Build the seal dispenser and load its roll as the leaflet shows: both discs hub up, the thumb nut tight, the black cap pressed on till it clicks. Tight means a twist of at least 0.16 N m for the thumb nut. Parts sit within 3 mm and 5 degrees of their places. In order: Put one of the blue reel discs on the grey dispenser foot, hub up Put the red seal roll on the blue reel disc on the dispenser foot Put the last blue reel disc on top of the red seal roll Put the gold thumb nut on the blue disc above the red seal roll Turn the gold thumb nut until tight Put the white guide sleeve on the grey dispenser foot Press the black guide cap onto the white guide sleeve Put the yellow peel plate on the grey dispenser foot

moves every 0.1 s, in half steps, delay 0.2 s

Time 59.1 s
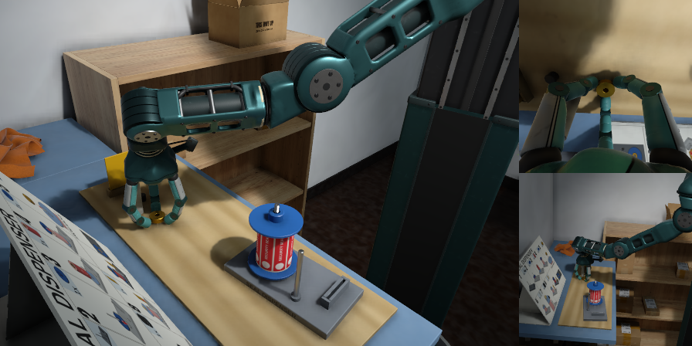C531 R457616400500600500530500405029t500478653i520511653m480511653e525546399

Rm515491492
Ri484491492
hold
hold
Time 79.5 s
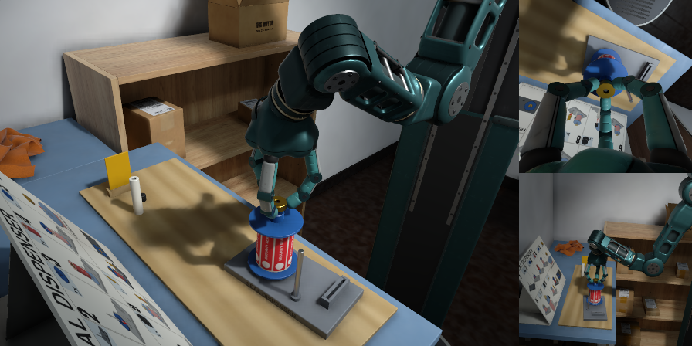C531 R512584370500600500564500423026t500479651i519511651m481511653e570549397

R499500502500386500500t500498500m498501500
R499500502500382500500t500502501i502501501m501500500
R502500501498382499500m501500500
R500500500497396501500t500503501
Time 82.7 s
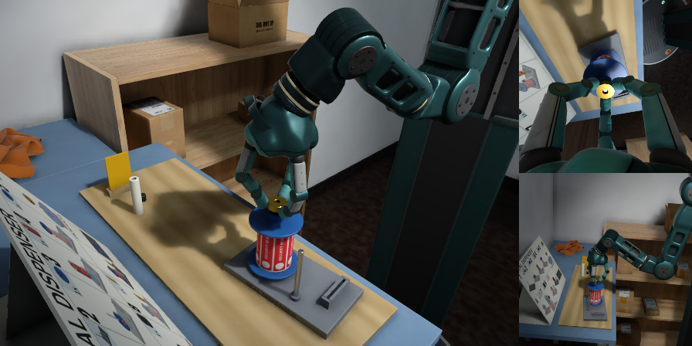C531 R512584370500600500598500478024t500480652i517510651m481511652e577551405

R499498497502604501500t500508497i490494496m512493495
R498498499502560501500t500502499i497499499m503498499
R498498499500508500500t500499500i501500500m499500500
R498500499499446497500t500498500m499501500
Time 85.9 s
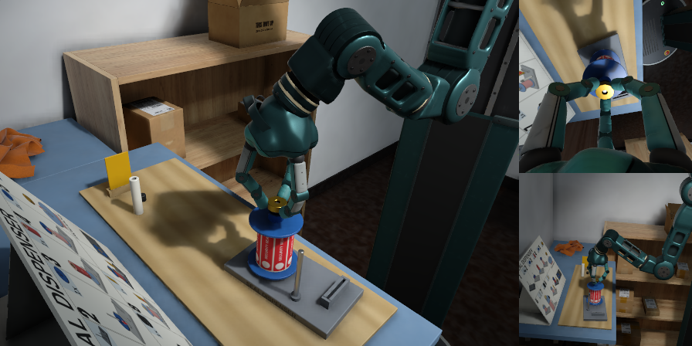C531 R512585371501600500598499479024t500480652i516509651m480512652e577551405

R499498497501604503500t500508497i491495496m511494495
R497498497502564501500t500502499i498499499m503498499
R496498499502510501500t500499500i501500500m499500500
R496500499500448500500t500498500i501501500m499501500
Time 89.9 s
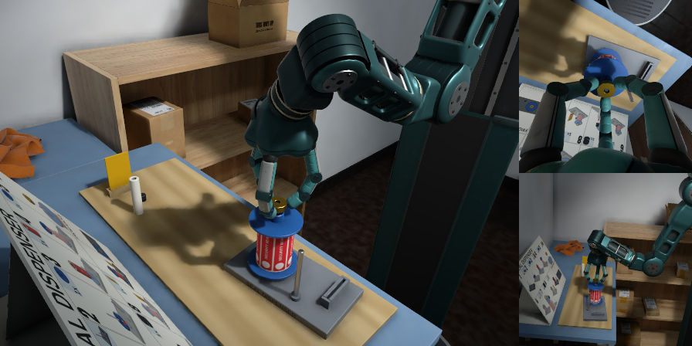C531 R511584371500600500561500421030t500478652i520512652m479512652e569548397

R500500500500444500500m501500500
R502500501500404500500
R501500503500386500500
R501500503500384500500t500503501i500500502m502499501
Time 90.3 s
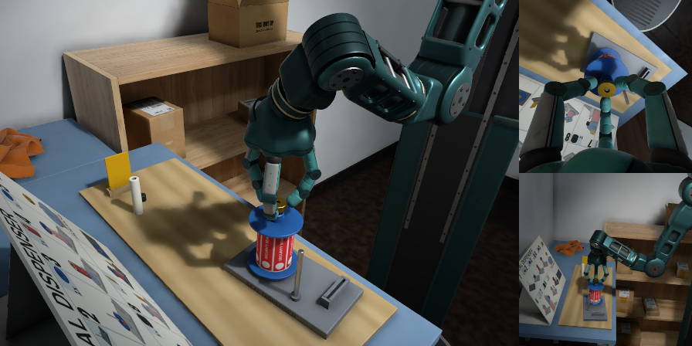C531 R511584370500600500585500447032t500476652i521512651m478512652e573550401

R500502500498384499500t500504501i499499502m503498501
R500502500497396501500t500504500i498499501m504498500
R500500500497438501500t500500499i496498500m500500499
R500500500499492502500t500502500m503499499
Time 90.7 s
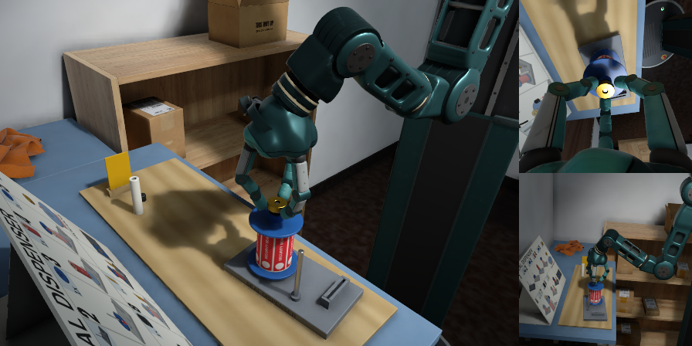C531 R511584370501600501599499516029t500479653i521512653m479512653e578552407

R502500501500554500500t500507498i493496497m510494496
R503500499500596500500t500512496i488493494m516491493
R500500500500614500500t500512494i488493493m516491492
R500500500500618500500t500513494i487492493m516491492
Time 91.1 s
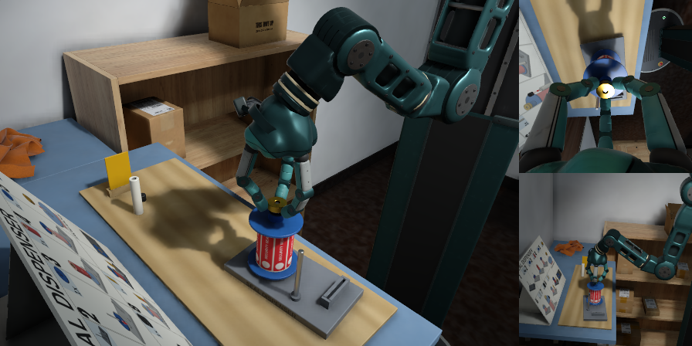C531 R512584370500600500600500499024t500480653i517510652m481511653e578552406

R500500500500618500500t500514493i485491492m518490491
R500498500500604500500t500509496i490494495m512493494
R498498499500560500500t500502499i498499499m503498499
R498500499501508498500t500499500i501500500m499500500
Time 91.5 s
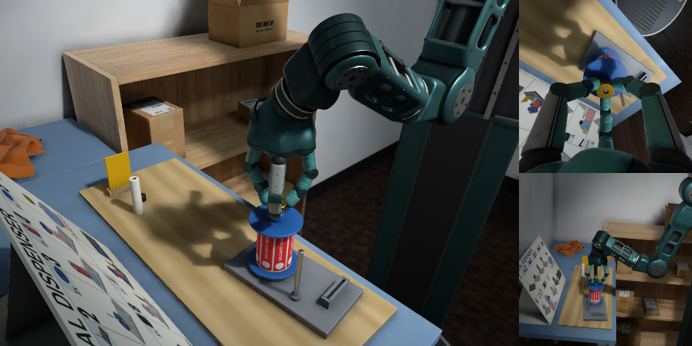C531 R512585371500600500568500427024t500481652i517510652m481511653e571549398

R498500499501446498500t500498500i501501500m499501500
R500500500500404500500t500498500i501501500m498501500
R499500502500386500500t500498500i501501500m498501500
R501500503500382500500t500504499i496498499m505497498
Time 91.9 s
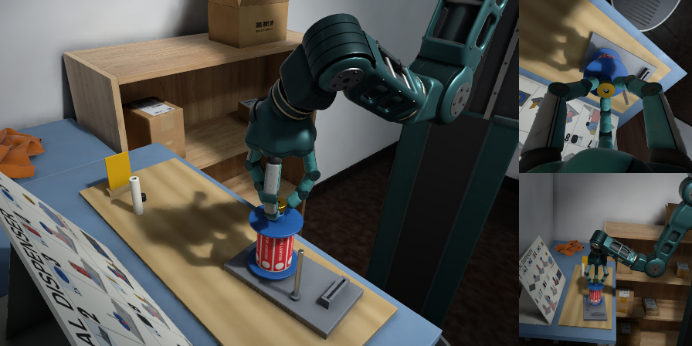C531 R512585370500600500585500447029t500478652i520511652m479512653e573550401

R500500500500382500500t500510496i489494495m513493494
R500500500497396501500t500514494i483490492m519489491
R500500500497438501500t500514494i485491492m519489490
R500500500497492501500
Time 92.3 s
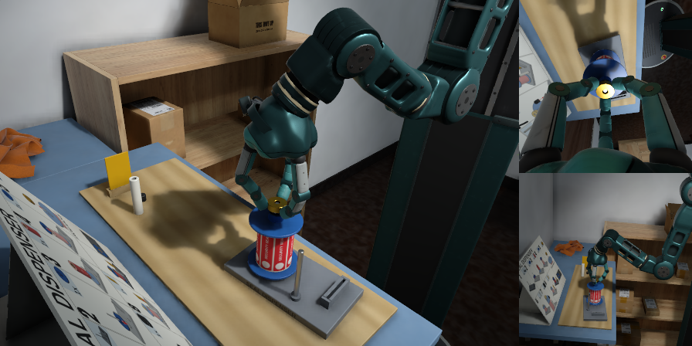C531 R511585371501600501597499524024t500480652i517510651m480511652e579552408

R502500501500552500500t500510496i490494495m515491493
R502500501500596500500t500509496i492495496m513492494
R500500500500614500500m514492494
R500500500500618500500t500511495i489494495m516490492
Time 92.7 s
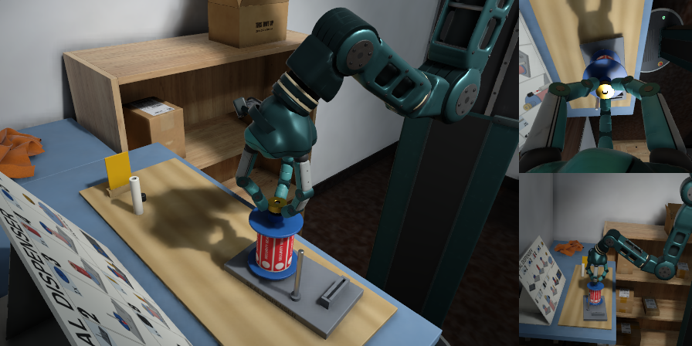C531 R512585371500600500600500499024t500480652i516509651m480511652e578552406

R500498500500618500500t500512494i487493493m518489490
R498498499502604501500t500508497i491495496m512493495
R498498499502562501500t500502499i498499499m503498499
R498498499500506500500t500499500i501500500m499500500
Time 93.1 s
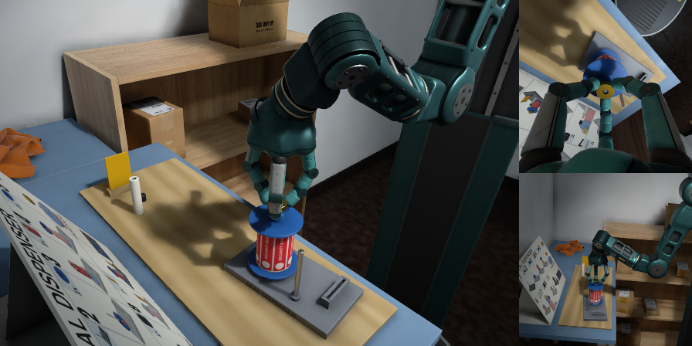C531 R512585371500600500568500427024t500481652i517510651m480512652e571549399

R498500499500446500500t500498500i501500500m499501500
R498500499500404500500t500498500i501501500m498501500
R500502500500384500500t500497500i501501500m498501500
R500500500500382500500t500503501m504498500
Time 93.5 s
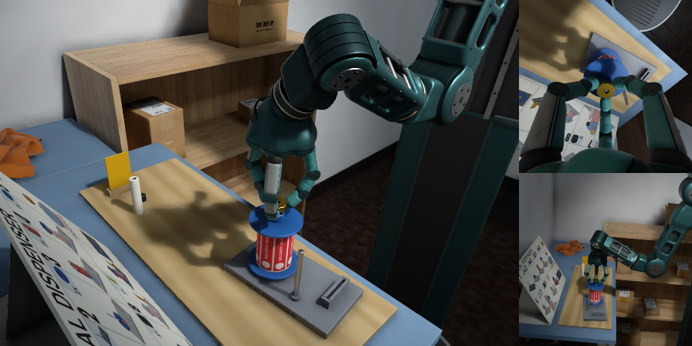C531 R512585371500600500585500447029t500479652i519511652m479512653e574550401

R500500500500382500500
R498500499497398501500t500504500m505497499
R500500500497440501500t500503498i497498499m505497497
R502500501498492499500t500508496i490494496m512493494
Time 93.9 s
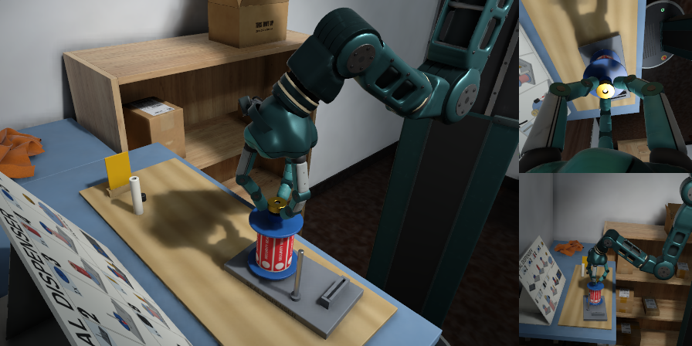C531 R511584370500600501597500524028t500480653i520511652m479512653e579552408

R502500501501554498500t500513493i484491492m518490490
R502500501500596500500m518490491
R502500501500614500500t500509496i490494495m514492493
R500498500500618500500t500510496i488493495m515491493
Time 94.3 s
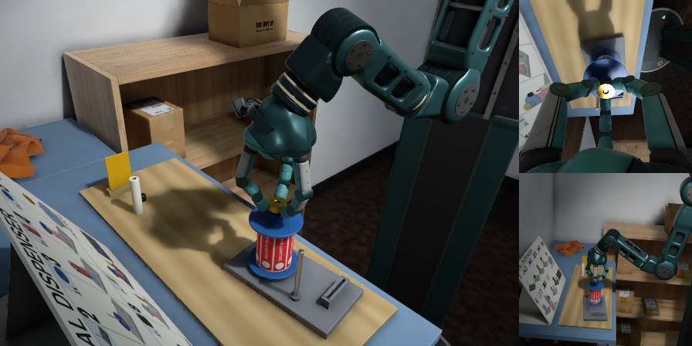C531 R511585370500600500600500499024t500482652i517510651m481511652e578552406

R500498500500618500500t500511495i486492493m517490491
R500498500502604501500t500508497i491495496m512493495
R498498499502562501500t500502499i498499499m503498499
R498498499502508501500t500499500i501500500m499500500
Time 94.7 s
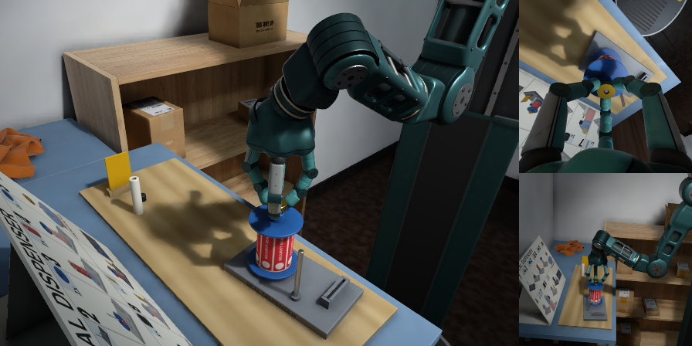C531 R512585371500600500568500427024t500482652i518510651m481511652e571549399

R498500499500446500500t500498500i501500500m499501500
R500500500501404498500t500498500i501500500m498501500
R502500501501386498500t500497500i501501500m498501500
R502500501498382499500t500502501m501500500
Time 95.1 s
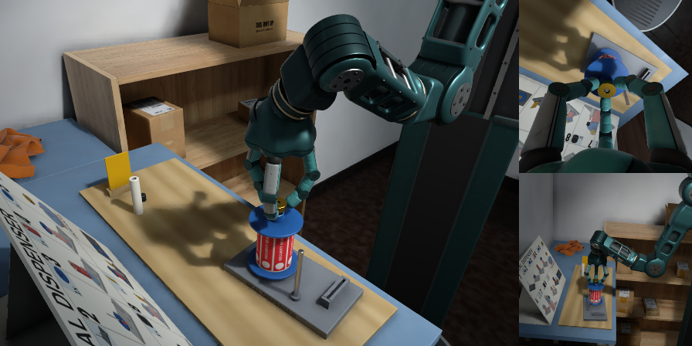C531 R511585371500600500579500439028t500480652i520512652m479512653e571549399

R500500500498382499500t500504499i495497499m507496498
R500500500497396501500t500510496i488493495m514492494
R500500500499438502500t500514493i483490491m518489490
R500500500499494502500
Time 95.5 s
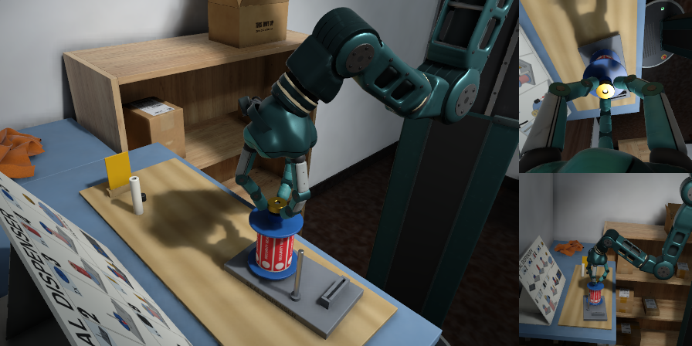C531 R511585370501600501597499525025t500480652i518510651m480511652e579552408

R502500501498554499500t500512494i486492493
R502500501498596499500t500509496i490494495m513492493
R500500500500614500500t500508496i491495496m512493494
R500498500502618501500t500509496i490494495m514492494
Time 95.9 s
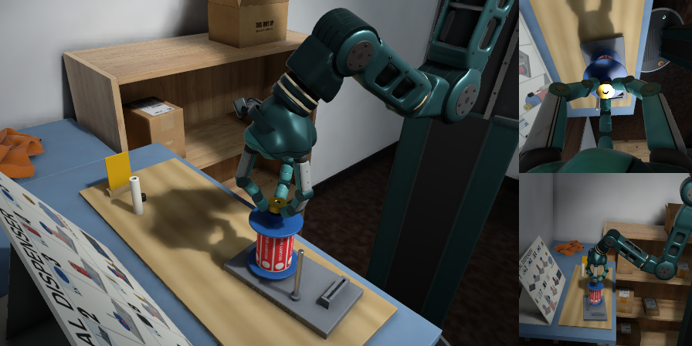C531 R512585371500600500600500499024t500481652i517510651m481511652e578552406

R500500500502618501500t500511495i488493494m516491492
R498500499500604500500t500507497i491495496m511494495
R498498499500562500500t500502499i498499499m502499499
R498500499500508500500t500499500i501500500m499500500
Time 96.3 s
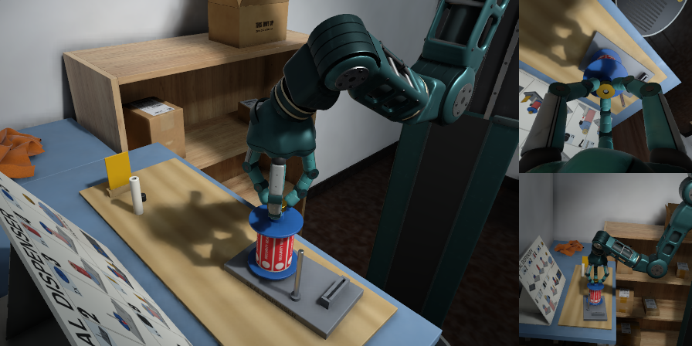C531 R512585371500600500568500427024t500481651i517510651m481511652e571549398

R498500499501446498500t500498500i501500500m499501500
R498500499501402498500t500498500i501501500m498501500
R500500500500384500500t500498500i501501500m498501500
R502500501499382502500t500503501i502501501m499500500
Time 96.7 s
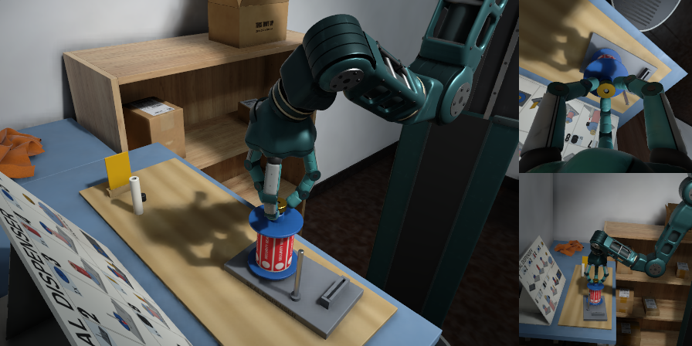C531 R511585370501600500585499447029t500479652i520511652m479512652e573550401

R502500501499382502500t500503499i497498499m505497498
R500500500497398501500t500508497i489494496m512493495
R500500500498440499500t500512494i483490492m517490492
R500500500500492500500t500512494
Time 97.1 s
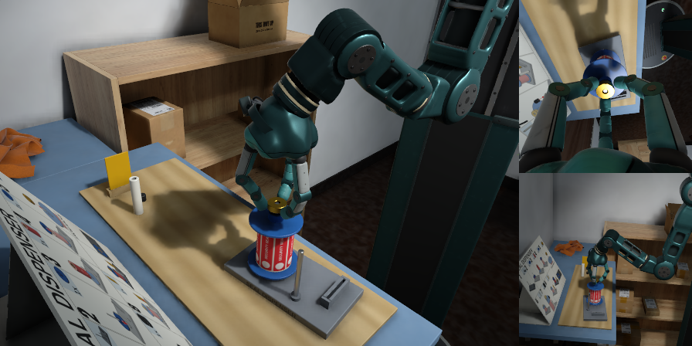C531 R511585370500600501597500524026t500480652i518510651m480511651e579552408

R502500501500552500500i487493493
R502500501500596500500t500510495i488493494m515491493
R500500500500616500500t500507497i492495496m511494495
R500498500500618500500t500509496i490494495m512492494
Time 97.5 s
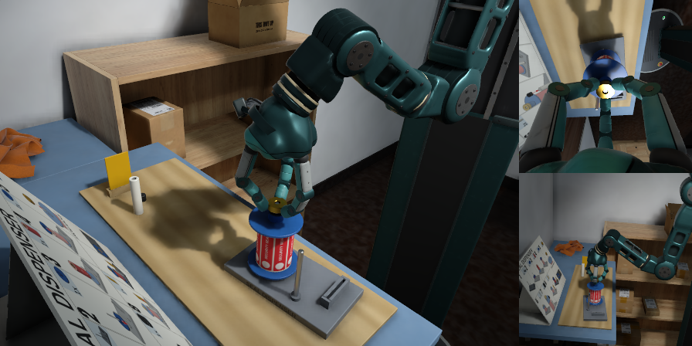C531 R512585371500600500600500499024t500481651i517510651m481511651e578552406

R500498500500618500500t500510496i489493494m514491493
R498500499502604501500t500507497i492495496m510494495
R498498499502562501500t500501499i498499499m502499499
R498498499t500499500i501500500m499500500
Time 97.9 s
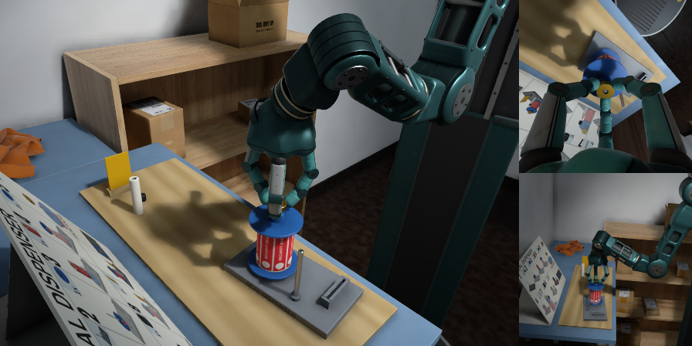C531 R512585371500600500568500427024t500481651i517510651m481511651e571549398

Rt500498500m499501500
Rt500498500i501501500m498501500
Rt500498500
hold
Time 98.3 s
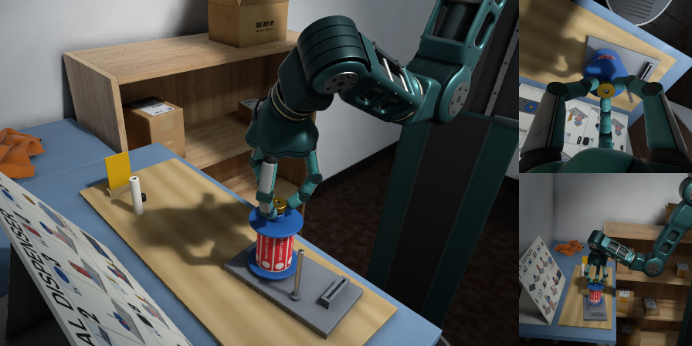C531 R512585371500600500561500421029t500479651i519511651m479512652e570548397

R500500500500486500500i500500499m501500500
R500500500500444500500
R500500500500406500500
R501500503500386500500
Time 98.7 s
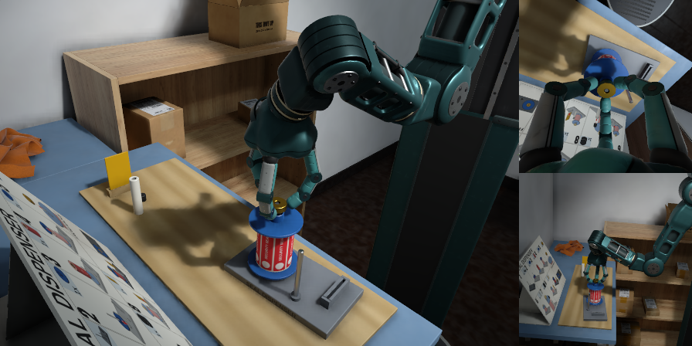C531 R511585370500600500573500432030t500477651i520512651m479512652e571549399

R501500503498382499500t500502501i500500502m502499501
R500500500498382499500t500503501i499500502
R500500500497398501500t500503501m499501501
R500500500499440502500t500499500i496498500m498501500
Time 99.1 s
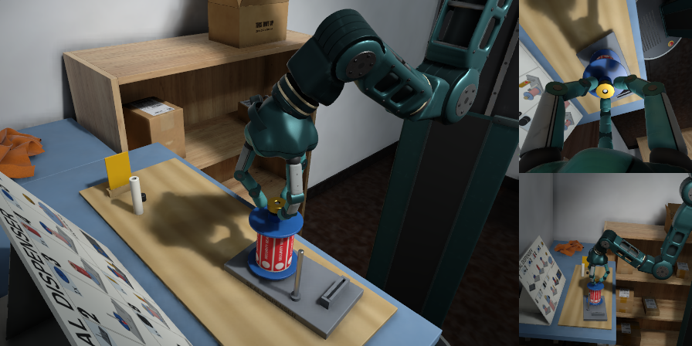C531 R512585371501600501600499508029t500478652i520512652m479512653e578552407

R500502500499492502500t500502499i498499499m503498499
R503502499498554499500t500507497i493496497m510494496
R503500499498596499500t500508497i492496496m512493495
R500500500500614500500t500508497
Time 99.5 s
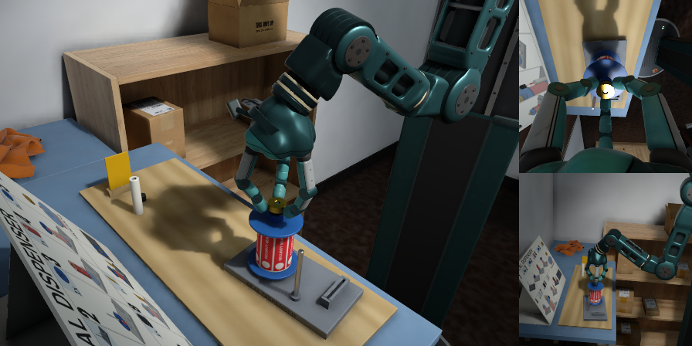C531 R512585371500600500598500518026t500480652i518510652m480512652e579552408

R498500499502618501500t500509496i491495495m511494495
R498498499502618501500t500510495i489494494m512493494
R498498499500604500500t500507497i493495496m509495496
R496498499500562500500t500501500i498499500m502499500
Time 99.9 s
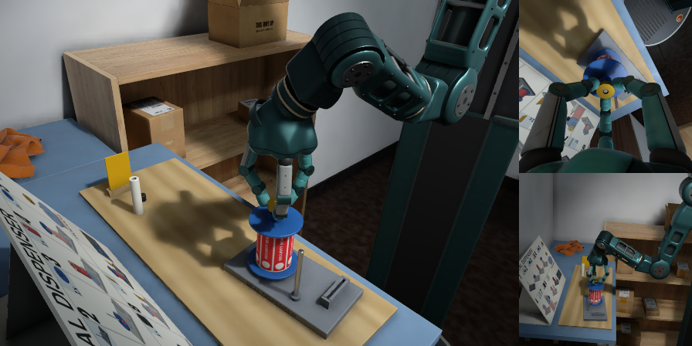C531 R512585370500600500586500449024t500481652i517510651m481511652e575551403

R496500501500508500500t500499500i501500500m499500500
R498500499501446498500t500498500i501500500m498501500
R500500500501402498500t500497500i501500499m498501500
R502500501500384500500t500497500i501500499m497502500
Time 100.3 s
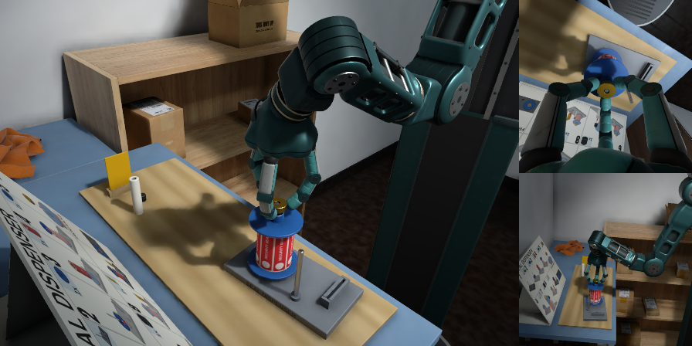C531 R511585370500600500573500431028t500479652i520512652m480512652e571549399

R502500501500382500500t500503500i501500500m503498500
R500500500498382499500i502501501
R498498499497398501500
R500500500497440501500t500501500i499499500m502499499
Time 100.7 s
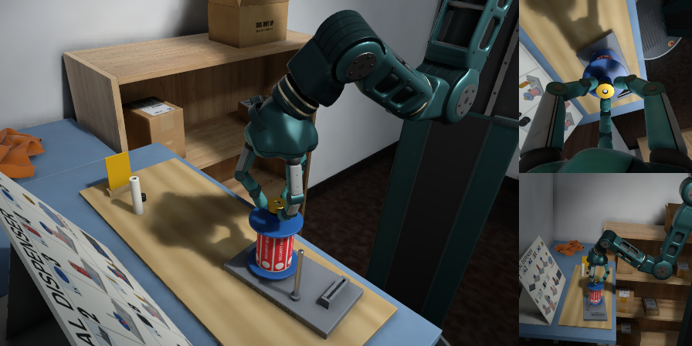C531 R512585370501600501600499507029t500479652i521512652m480512653e578552407

R502500501499492502500t500506497i491495496m510494495
R503500503500552500500t500511495i485491493m516491491
R503500503500596500500m516491491
R501500503500616500500t500512494i487493493m517490491
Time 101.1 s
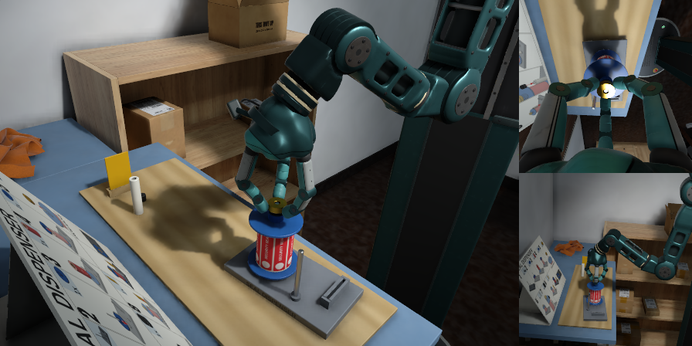C531 R511585370500600501598500518025t500481652i518510651m481511652e579552408

R499500502500618500500
R500498500500618500500
R498498499500604500500t500507497i491495496m511493495
R498498499500560500500t500502499i498499499m503498499
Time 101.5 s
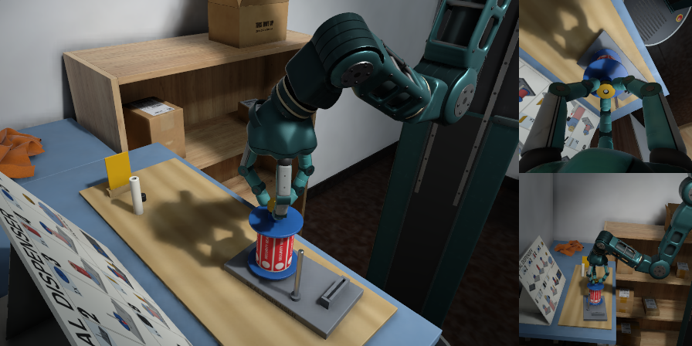C531 R512585371500600500580500440024t500481651i517510651m481511652e573550400

R498498499500506500500t500499500i501500500m499500500
R500498500500446500500t500498500m499501500
R500500500500404500500t500498500i501500500m498501500
R500500500500386500500t500498500i501501500m498501500
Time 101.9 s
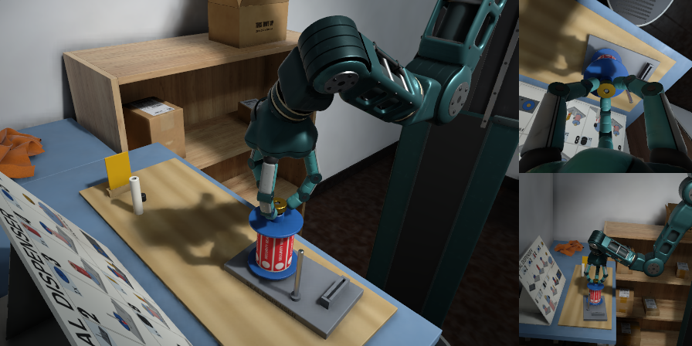C531 R512585370500600500573500431028t500479652i520511651m480512652e571549399

R500500500500382500500t500498501i499499501m500500501
R500500500500380500500i498499501m499500500
R500500500497396501500
R500498500497440501500i497498500
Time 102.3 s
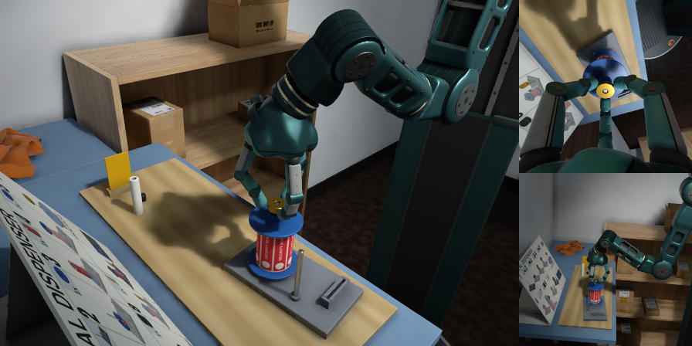C531 R512585371501600501600499507030t500477652i519511652m478512653e578552407

R500498500497492501500t500505498i496497498m507496498
R500500500500552500500t500510496i489494494m514492494
R500502500500596500500t500513494i485491491m518490491
R499500497500616500500t500509496i490494494m513493494
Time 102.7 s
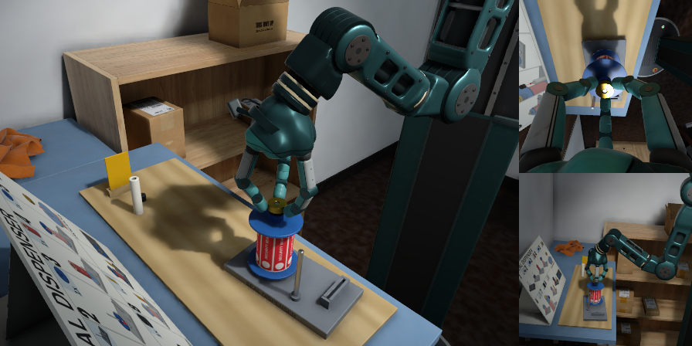C531 R512585371501600500598499519025t500479652i517510651m480512652e579552408

R499500497499618502500t500510496i489493494m514492493
R498500499502618501500t500511495i487492493m516491492
R496500499502604501500t500507497i491495495m511494495
R496500499502562501500t500501499i498499499m503498499
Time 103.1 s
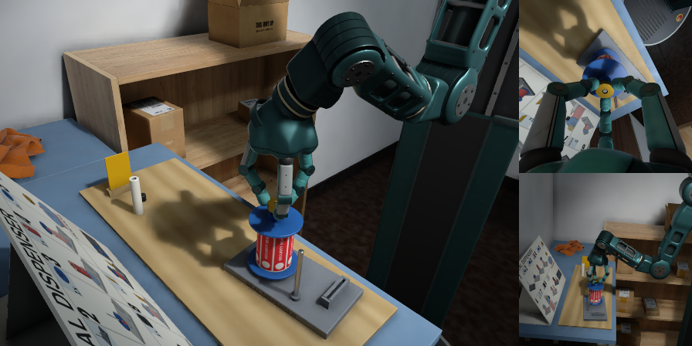C531 R512585371500600499580500440024t500480651i516510651m481511652e573550400

R496500499500508500500t500499500i501500500m499500500
R498500499501448498500t500498500m498501500
R498500499501406498500t500498500i501500500m498501500
R500500500500386500500t500498500m498501500
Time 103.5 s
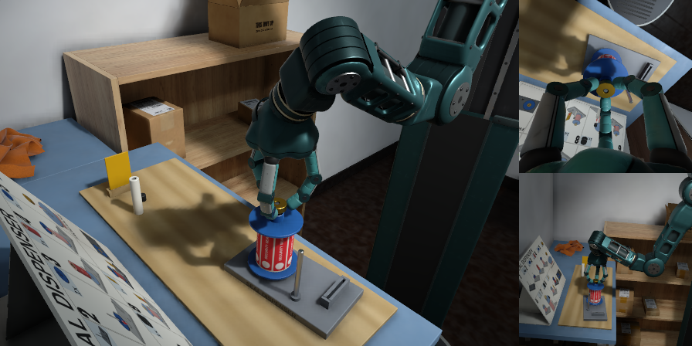C531 R512585370500600500572500431028t500479651i519511652m480512652e571549399

R500500500500384500500t500502501i502501501m502499501
R501500503500384500500t500502501
R499500502497400501500t500503501m503498501
R499500502497442501500t500499500m505497500
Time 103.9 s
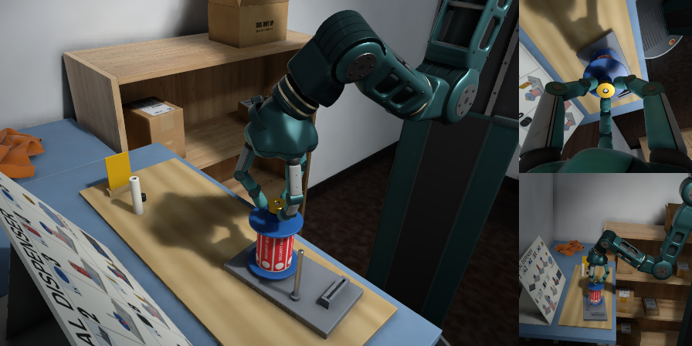C531 R512585370501600501600499505029t500479652i520512652m480512653e578552407

R500500500500494500500t500504498i494497498m506496497
R502502501500552500500t500509496i488493494m513492493
R501502503500594500500t500514494i482490491m519489489
R501500503500614500500t500511495i487492493m516491491
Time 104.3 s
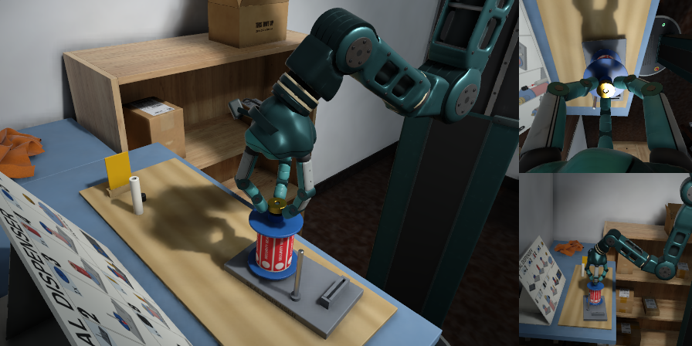C531 R512585370500600500599500516026t500480652i518511652m481511653e579552408

R500498500500604500500t500509496i491495496m512493494
R498498499500562500500t500510496i491495496m513492494
R498498499500522500500t500511495i488493494m515491492
Rt500512494i485492492m516490491
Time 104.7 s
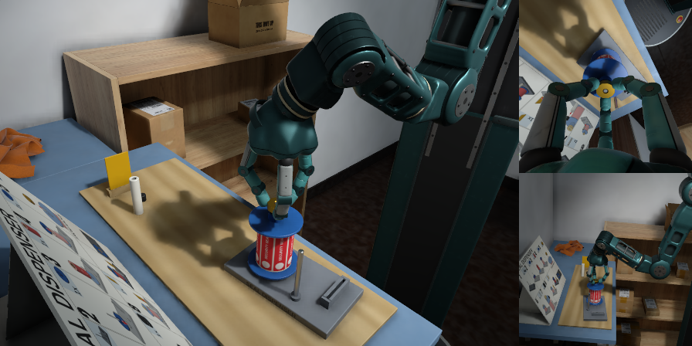C531 R512585370500600500588500452024t500480652i518510651m482511652e575550402

hold
hold
R500498500500524500500t500515493i482490490m519488489
R500498500500548500500t500520489i475486484m526485483
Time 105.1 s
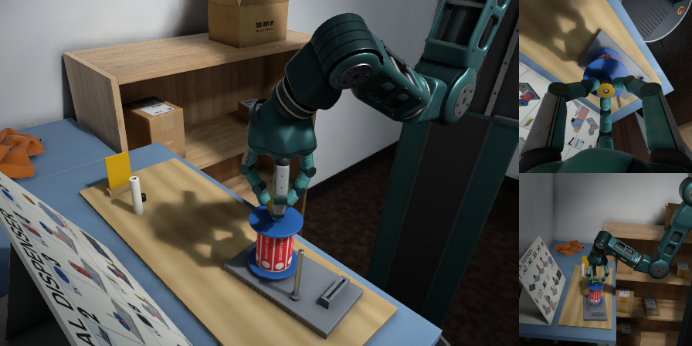C531 R512585370500600500587500451024t500481651i518510651m482511652e574550402

R500498500500558500500t500521489i475485484m527484483
R500498500502554501500
R500498500500534500500i474485483m527484482
R501498498500514500500t500518490
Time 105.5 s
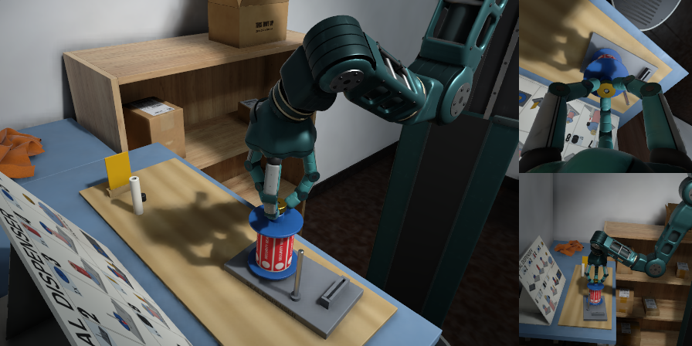C531 R511585371500600500566500425023t500483651i518510651m481511652e571549398

hold
hold
Rt500509496i486492493m515491493
Rt500501500i499500500m501500500
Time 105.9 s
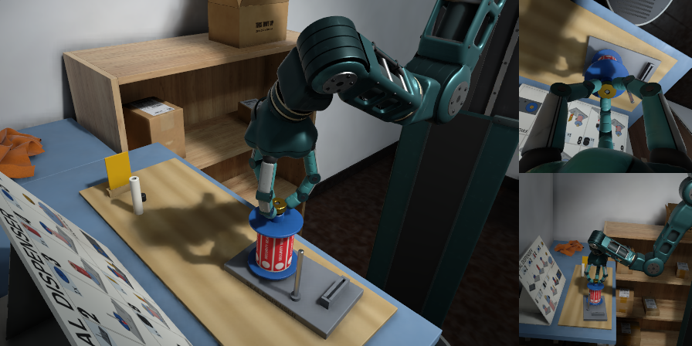C531 R511585371500600500561500421022t500484650i518510651m481511652e570549397

R501500496t500499500i501500500m499500500
R501500496t500499500i501501500m499500500
R501494496500494500500t500498499i501501499m499501499
R501486498500486500500t500498499i502501499m498501499
R500472500500480500500t500490500i508504500m493504500
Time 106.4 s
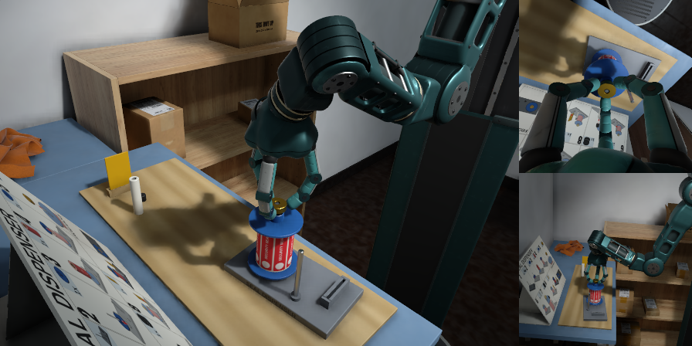C531 R511584371500600500562500422028t500480651i520512652m479512653e570549397

R494462505501478498500t500488501
R474464515500484500500t500491501i505503501
R452474527500490500500t500502501i498499501m503498500
R429486540500490500500t500503501
